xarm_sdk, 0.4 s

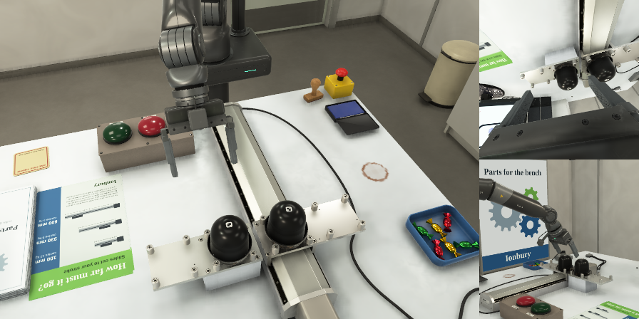R 783 -189 211, 53 0 -85, 0 100 0, 110. Camera 1300 -279 757, -67 21 -72, 30 95 0
arm.set_servo_cartesian([783.3, -189.3, 210.9, 179.9, 31.8, 179.9])
arm.set_gripper_position(850)

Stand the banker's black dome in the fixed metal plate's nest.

arm.set_servo_cartesian([844.7, -173.4, 179.4, 179.9, 34.6, 179.9])
